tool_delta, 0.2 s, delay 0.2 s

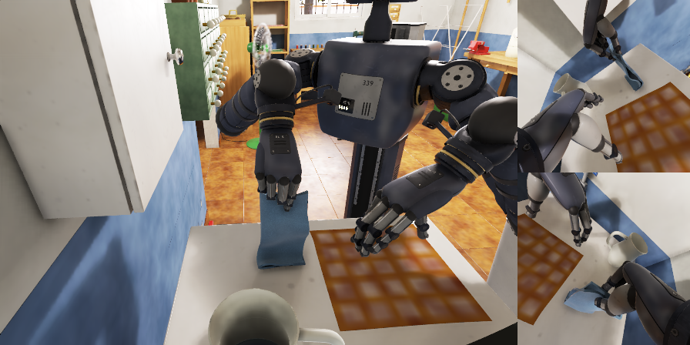R 43 317 457, -1 99 10, 4 10 -99, 0, tips 15 33 125, 17 50 125, 6 45 63, -10 43 56, -22 42 51. L 210 335 383, -5 100 -1, 98 5 17, 96, tips 15 12 123, 21 -106 124, 4 -106 125, -13 -107 122, -28 -104 102. Camera 1321, -1 48 88, 100 2 0

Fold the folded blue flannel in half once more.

R500487510506498500500t501522492i504481491m500499501r500500500l501499501 L500500500
